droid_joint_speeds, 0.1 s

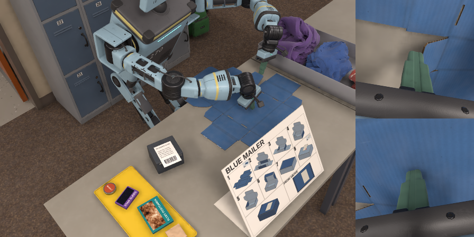R joints 110 3 -88 53 -85 71 -127, 619 41 16, -1 34 -94, -12 -94 -33, 0. L joints 119 51 -96 93 -77 74 -148, 540 253 49, -4 -29 -96, -11 -95 29, 0. Torso joints 365. Base. Camera 1207 -1018 1188, -50 48 -72, 76 65 -9

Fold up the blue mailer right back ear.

[-0.14, -0.08, -0.03, -0.18, 0.00, -0.06, -0.12, 1.00, -0.13, -0.25, 0.14, 0.11, -0.22, 0.06, 0.37, 1.00, 0.052, 0.000, 0.000, 0.00]
